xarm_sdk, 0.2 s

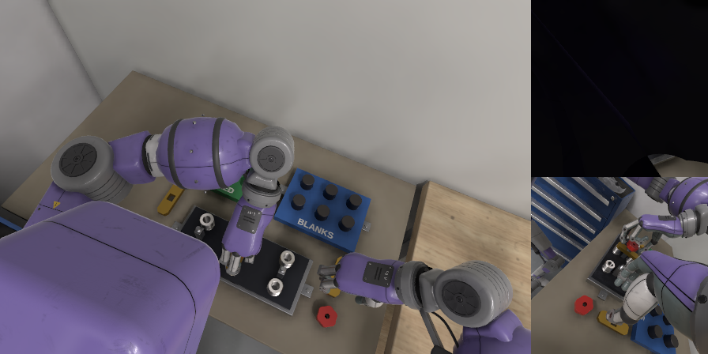R 424 -210 121, 0 0 -100, -1 100 0, 45, tips 15 17 125, 23 77 125, 6 77 125, -10 40 66. L 422 -1 101, 0 -1 -100, 100 7 0, 52, tips 15 -13 124, 23 -80 125, 6 -80 126, -10 -40 66. Camera 262 -84 709, 46 15 -87, 42 -91 7
right.set_servo_cartesian([423.5, -209.9, 121.1, -179.9, 0.1, -179.6])
right.set_gripper_position(401)
right.move_thumb(15.0, 16.7, 124.8)
right.move_index(23.2, 76.9, 125.4)
right.move_middle(6.2, 76.9, 125.4)
right.move_ring(-10.0, 40.1, 66.2)
left.set_servo_cartesian([422.5, -0.6, 100.8, -179.9, 0.8, 94.0])
left.set_gripper_position(458)
left.move_thumb(14.6, -13.3, 124.1)
left.move_index(23.3, -79.7, 125.5)
left.move_middle(5.9, -80.4, 125.6)
left.move_ring(-10.0, -39.9, 65.6)

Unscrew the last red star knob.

right.set_servo_cartesian([423.1, -209.9, 121.7, -180.0, 0.2, -179.6])
right.set_gripper_position(402)
right.move_thumb(15.1, 16.6, 124.8)
right.move_index(23.2, 77.1, 125.5)
right.move_middle(6.2, 77.1, 125.4)
right.move_ring(-10.0, 39.8, 66.5)
left.set_servo_cartesian([422.5, -0.3, 101.6, -180.1, -0.3, 70.8])
left.set_gripper_position(385)
left.move_thumb(14.6, -19.3, 124.1)
left.move_index(23.3, -74.2, 125.5)
left.move_middle(5.9, -74.4, 125.6)
left.move_ring(-10.0, -39.9, 65.7)
